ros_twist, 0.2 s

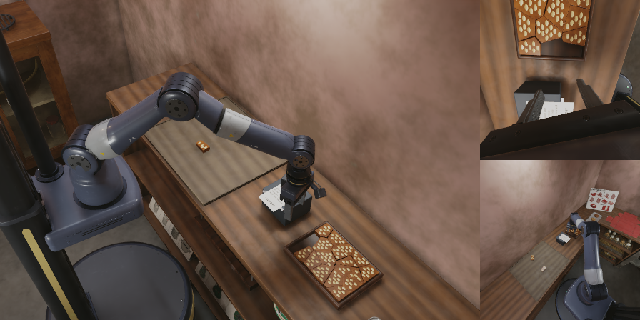R 534 -374 119, 0 -1 -100, -91 -42 0, 63. Base. Camera -22 -1029 1130, 36 63 -69, 87 -49 0

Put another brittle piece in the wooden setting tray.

twist: {linear: {x: 0.040, y: 0.188, z: 0.016}, angular: {x: 0.03, y: 0.01, z: 0.67}}
gripper: {position: 0.063}
cmd_vel: {linear: {x: 0.000, y: 0.000}, angular: {z: 0.00}}
